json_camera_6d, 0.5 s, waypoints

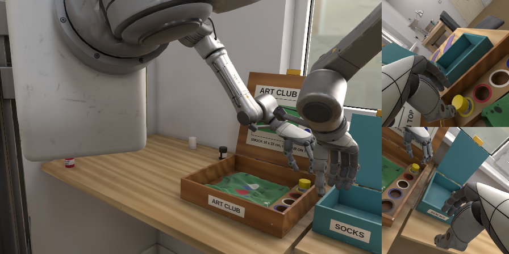R 300 128 718, -2 97 24, 75 -14 64, 49, tips 13 18 134, 25 84 135, 7 83 135, -11 84 131. L 353 128 1026, 25 95 18, -70 5 71, 38, tips 14 -23 134, 25 -76 135, 7 -78 135, -11 -74 132. Base. Camera 471, 2 -97 -25
{"right": {"position": [0.300, 0.128, 0.718], "rotation": [-0.657, -0.197, 0.728, 0.754, -0.144, 0.641], "gripper": 0.049, "thumb": [0.013, 0.018, 0.134], "index": [0.025, 0.084, 0.135], "middle": [0.007, 0.083, 0.135], "ring": [-0.011, 0.084, 0.131]}, "left": {"position": [0.353, 0.128, 1.026], "rotation": [-0.670, 0.305, -0.677, -0.698, 0.050, 0.714], "gripper": 0.038, "thumb": [0.014, -0.023, 0.134], "index": [0.025, -0.076, 0.135], "middle": [0.007, -0.078, 0.135], "ring": [-0.011, -0.074, 0.132]}, "base": [0.000, 0.000, 0.000]}

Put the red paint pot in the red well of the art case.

{"right": {"position": [0.300, 0.128, 0.718], "rotation": [-0.657, -0.196, 0.728, 0.754, -0.144, 0.641], "gripper": 0.049, "thumb": [0.013, 0.018, 0.134], "index": [0.025, 0.084, 0.135], "middle": [0.007, 0.083, 0.135], "ring": [-0.011, 0.084, 0.131]}, "left": {"position": [0.353, 0.108, 1.020], "rotation": [-0.671, 0.302, -0.677, -0.699, 0.049, 0.714], "gripper": 0.038, "thumb": [0.014, -0.023, 0.134], "index": [0.025, -0.077, 0.135], "middle": [0.007, -0.078, 0.135], "ring": [-0.011, -0.079, 0.132]}, "base": [0.000, 0.000, 0.000]}
